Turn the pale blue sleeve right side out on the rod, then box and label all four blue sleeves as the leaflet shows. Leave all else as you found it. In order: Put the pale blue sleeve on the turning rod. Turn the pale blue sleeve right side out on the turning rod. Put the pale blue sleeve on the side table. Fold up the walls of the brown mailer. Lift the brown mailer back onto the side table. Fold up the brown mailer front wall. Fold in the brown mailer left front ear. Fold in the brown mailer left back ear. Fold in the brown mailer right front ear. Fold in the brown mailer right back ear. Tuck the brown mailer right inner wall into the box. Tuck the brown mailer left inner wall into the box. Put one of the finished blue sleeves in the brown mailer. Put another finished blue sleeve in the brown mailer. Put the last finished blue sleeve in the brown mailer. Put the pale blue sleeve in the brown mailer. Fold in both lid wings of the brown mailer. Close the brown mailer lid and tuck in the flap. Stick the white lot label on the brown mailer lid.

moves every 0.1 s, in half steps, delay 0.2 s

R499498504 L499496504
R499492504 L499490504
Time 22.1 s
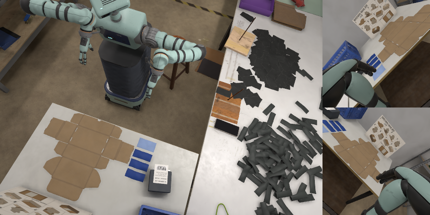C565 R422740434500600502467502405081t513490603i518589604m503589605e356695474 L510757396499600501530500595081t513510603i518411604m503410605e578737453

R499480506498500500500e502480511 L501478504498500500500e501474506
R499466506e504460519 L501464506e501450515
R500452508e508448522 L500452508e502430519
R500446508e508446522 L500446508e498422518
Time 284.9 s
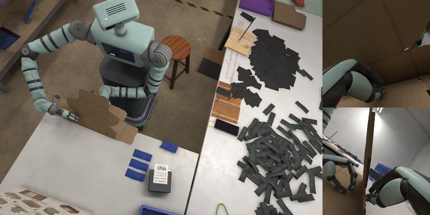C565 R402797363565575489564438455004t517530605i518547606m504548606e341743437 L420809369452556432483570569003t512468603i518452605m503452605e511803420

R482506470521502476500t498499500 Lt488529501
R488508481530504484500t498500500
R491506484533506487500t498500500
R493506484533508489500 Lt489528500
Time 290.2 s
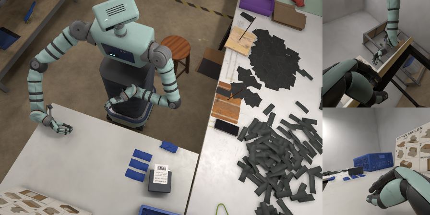C565 R395802350590543507525463410004t513531605i518547606m504548606e352754426 L444819389450578462561563549022t512478604i518444605m503443605e550787394

L532556482521492476500t500501500m500499500e506490491
L530560484521492476500e499490485
L528560481521492476500t500501500i500499500e495490485
L528558483522492474500t500501500e491492486
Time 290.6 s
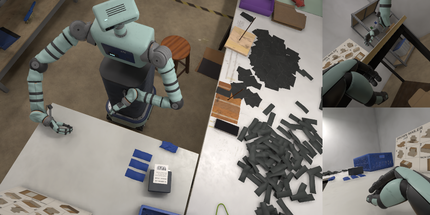C565 R395802350590543507525463410004t513531605i518547606m504548606e352754426 L452832385467591474567542561023t512479604i518443605m503442605e552784392

L526554483522492474500t500501500m500499500e487494485
L526556483521492476500e485494483
L526554485521492478500e483492482
L516530491513494486500
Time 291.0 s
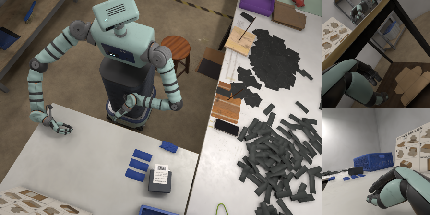C565 R395802350590543507525463410004t513531605i518547606m504548606e352754426 L458846381486598488569518570025t512479604i518442605m503442605e550783389

L507508497
L502498500500500498500
hold
hold
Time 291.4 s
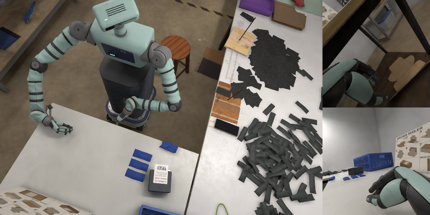C565 R395802350590543507525463410004t513531605i518547606m504548606e352754426 L461850380492600494568510573025t512479604i518442605m503441605e548782387

R489468514
R476442526497500503500
R472442535492498509500 L500496502
R473454539488496516500
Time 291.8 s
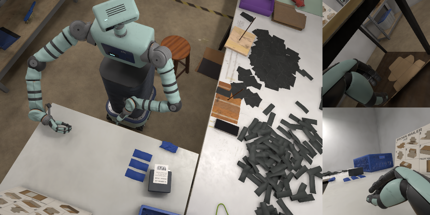C565 R392796352589544506525463411004t513531605i518547606m504548606e347749430 L461850380493600494568510572025t512479604i518442605m503441605e548782387

R475466540485496521500
R475474540483496523500
R477476540480494524500
R480478539480494526500
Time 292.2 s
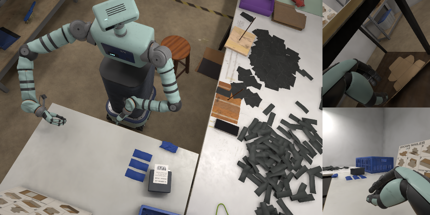C565 R386790360582557503533458415004t513531605i518547606m504548606e340739440 L460850380493600494568510572025t512479604i518442605m503441605e548782387

R478480538480494526500
R478480538480494526500
R479480541480494526500
R481480541480494526500
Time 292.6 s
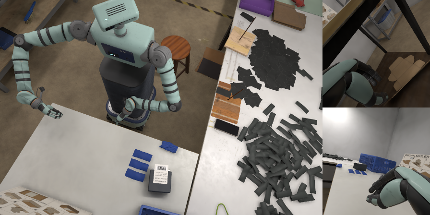C565 R380787368568573495545453424004t513531605i518547606m504548606e335731449 L460850380493600494568510572025t512479604i518442605m503441605e548782387

R479482541482496527500
R477482540482496527500
R475482540480494526500
R476480538480494526500
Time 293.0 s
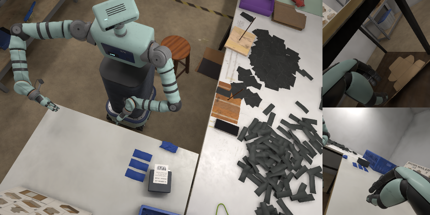C565 R375784377552584485557453432004t513531605i518547606m504548606e333723460 L460850380493600494568510572025t512479604i518442605m503441605e548782387

R476480538480494526500
R480482539482494525500
R488488526491496514500
hold
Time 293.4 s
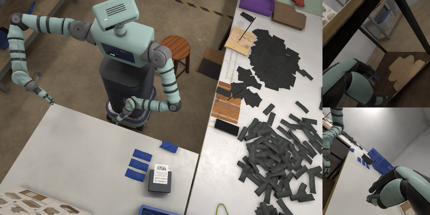C565 R369781384537589475567455441004t513531605i518547606m504548606e333718468 L460850380493600494568510572025t512479604i518442605m503441605e548782387

R500496500500500500500
hold
B500499500
B500491500
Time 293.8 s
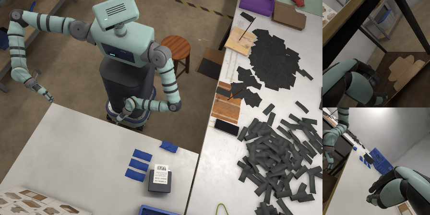C565 R368780385534590473570457443004t513531605i518547606m504548606e334716472 L460850380493600494568510572025t512479604i518442605m503441605e548782387

B500478500
B500464500
B500453499
B500446499
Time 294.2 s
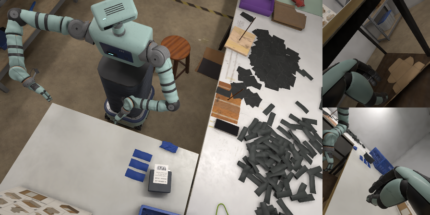C565 R361780388533590473570457443004t513531605i518547606m504548606e325716475 L453850383492599494568510572025t512479604i518442605m503441605e539782390

B500445500
B500451500
B500461499
B500475499
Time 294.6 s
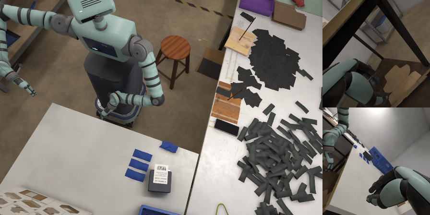C565 R336781396535590473569456443004t513531605i518547606m504548606e303716482 L429850390493600494568509572025t512479604i518442605m503441605e518782397

hold
hold
hold
hold
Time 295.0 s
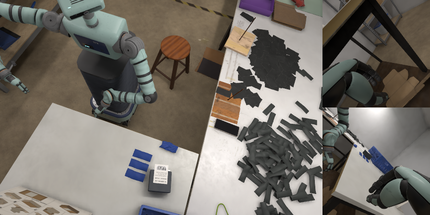C565 R331780398534590473570457443004t513531605i518547606m504548606e297716484 L424850392493600494569510572025t512479604i518442605m503441605e512782399

hold
hold
hold
hold
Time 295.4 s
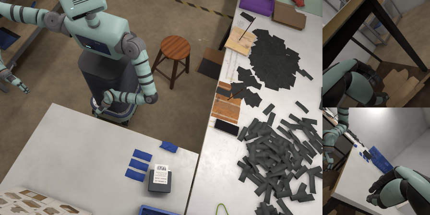C565 R331780398534590473569457443004t513531605i518547606m504548606e297716484 L424850392493600494569510572025t512479604i518442605m503441605e511782399

hold
hold
R502498502
R502508500e498514498 L502506502e508524520
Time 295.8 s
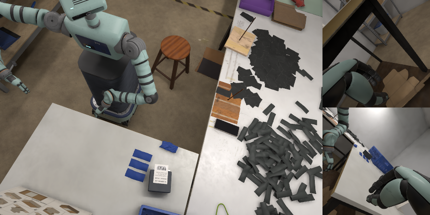C565 R331780398534590473569457443004t513531605i518547606m504548606e297716484 L424850392493600494569510572025t512479604i518442605m503441605e511782399

R502520500e497530497 L502520502e516554542
R502534500502500500500e495542497 L502534502502500500500e516576548
R500542500e495548495 L502544502e514582548
R500552500e495552493 L502552502500500500500e510584549
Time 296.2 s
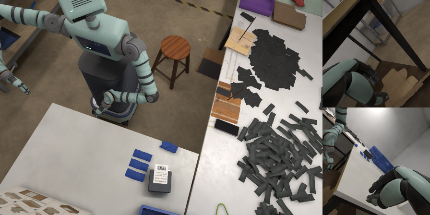C565 R331785398534590474569457442004t513531605i518547606m504548606e297721484 L424855393493600495569509572025t512479604i518442605m503441605e514792406

R502550500500500498500e495548493 L502548502e505578544
R504540501e495542493 L502542500e504570531
R503536503e497538493 L502538500e503566525
R502538502e497538493 L502538502e501566525
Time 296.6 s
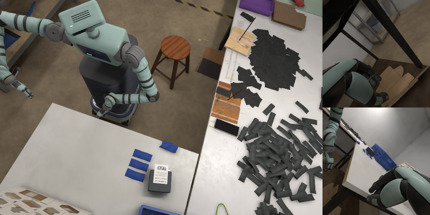C565 R331797397534590474569457442004t513531605i518547606m504548606e296731483 L424866393493600496569508572025t512480604i518442605m503441605e516809415

R502538500e498538491 L502540502e500564527
R502538500e500536492 L502538502e499564526
R502536502e500532490 L502536502e499564526
R502536502e502530488 L500538500e496564528
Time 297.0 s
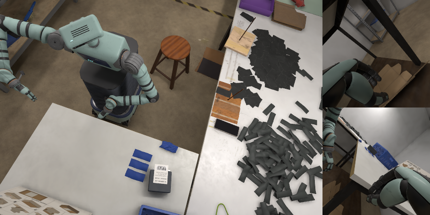C565 R331806397534590474569457442004t513531605i518547606m504548606e296739482 L424876393493600495569508572025t512480604i518442605m503441605e516823421

R502536500e503528486 L500540500e494562529
R502534500e505524485 L502536500e493560531
R502534502e507522485 L502534500e491560535
R503530503e510518484 L500532498e488560538
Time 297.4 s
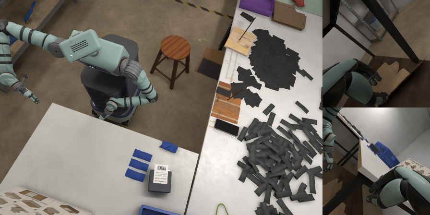C565 R331815397534590474569457442004t513531605i518547606m504548606e297744479 L424885393493600495569508572025t512480604i518442605m503441605e516837428

R503522503498500500500e515510485 L500524498e485558542
R503510503498500502500e517502487 L500512498496500501500e483546543
R503496503e510498492 L500500498e484522536
Re501500496
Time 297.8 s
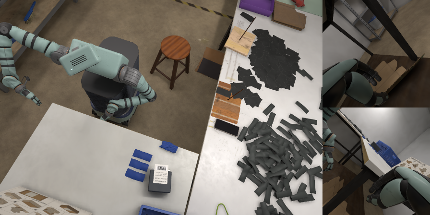C565 R331821397534590474569457442004t513531605i518547606m504548606e299745477 L424890392493600495569508572025t512480604i518442605m503441605e514847434

hold
hold
L500500500
L503504495498500502500t500502500i500498500m500498500
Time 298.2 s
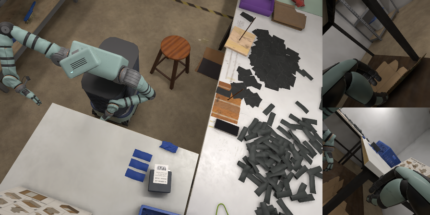C565 R331820398534590473569457442004t513531605i518547606m504548606e301744476 L424890392493600494569510572025t512480604i518442605m503441605e512850439

R502498502 L510524471487498512500
L519544449477498522500t500503500i500497500m500497500
L527552438474498525500
L530554437474498525500t501503500i500497500m500498500
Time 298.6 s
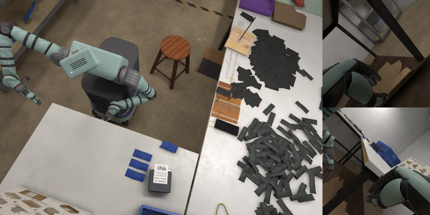C565 R331820398534590473569457442004t513531605i518547606m504548606e301744476 L425895386485598485567522571029t512481604i518440605m503439605e515848437

L525556438472498525500
L520556445475498521500
L511552459485500515500t500501500
L500548469492500509500
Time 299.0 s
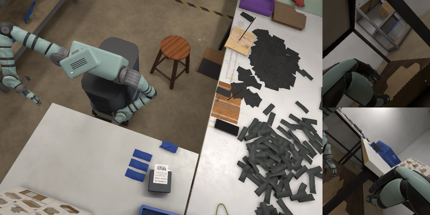C565 R331820398534590473569457442004t513531605i518547606m504548606e301744476 L430907371469589466560546566034t513484604i518437605m503437605e511850443

L491546476
L484544478498500502500
L482544480
L481544482
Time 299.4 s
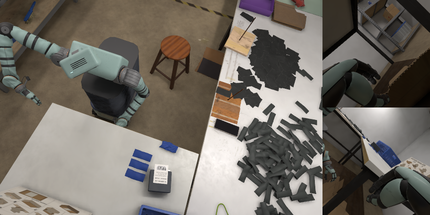C565 R331820398534590473569457442004t513531605i518547606m504548606e301744476 L428917365464586463558551563035t513484604i518437605m503437605e497854444

L484544480
L485538483
L492520490
L498504498
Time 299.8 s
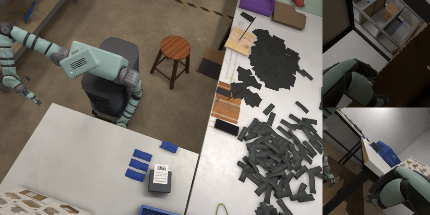C565 R331820398534590473569457442004t513531605i518547606m504548606e301744476 L424927361464586463558552563035t513484604i518437605m503437605e485857439

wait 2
Lt500497500i500503500m500504500
Lt500495500i500504500m500505500
Li500504500m500505500
Lt500496500i500504500m500505500
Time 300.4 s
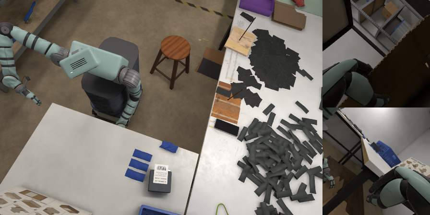C565 R331820398534590473569457442004t513531605i518547606m504548606e301744476 L424928360465586463558551563032t513483604i518438605m503439605e484857438

Lt500496500i500504500m500505500
Lt500496500i500504500m500505500
Lt500496500i500504500m500505500
Lt500496500i500504500m500505500
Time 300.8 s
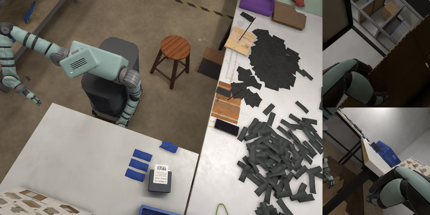C565 R331820398534590473569457442004t513531605i518547606m504548606e301744476 L424928360465586463558551563021t513478604i518443605m503446605e484857438

Lt500496500i500504500m500506500
Lt500496500i500504500m500506500
Lt499496500i500504500m500506500
Lt499496500i500505500m500505500
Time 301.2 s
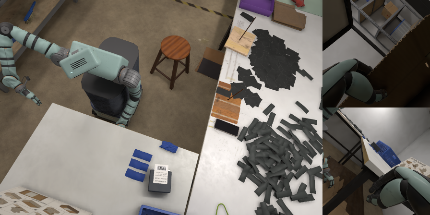C565 R331820398534590473569457442004t513531605i518547606m504548606e301744476 L424928360465586463558551563012t513474604i518448605m503451606e484857438

Lt500495500i500505500
Lt500499500i500505500
Li500505500
Lt501493498i499503499m501504498
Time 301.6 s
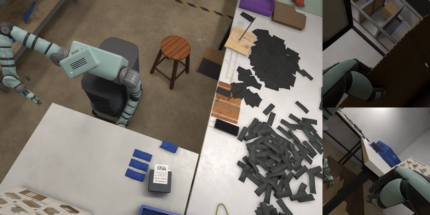C565 R331820398534590473569457442004t513531605i518547606m504548606e301744476 L424928360465586463558551563002t513470605i518454605m503457606e484857438

Lt502482493i499508495m501507496
Lt503474488i498513492m501510494
Lt503474487i499514492m501511494
Lt503475488i497513494
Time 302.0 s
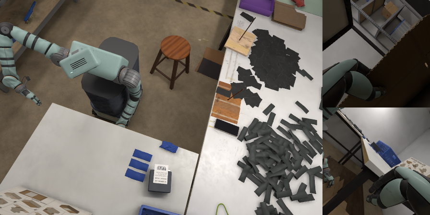C565 R331820398534590473569457442004t513531605i518547606m504548606e301744476 L424928360465586463558551563000t513468604i518457604m504457606e484857438

Li497512494
L505494505
L519482518502498500500i500513493
L533472529502496498500
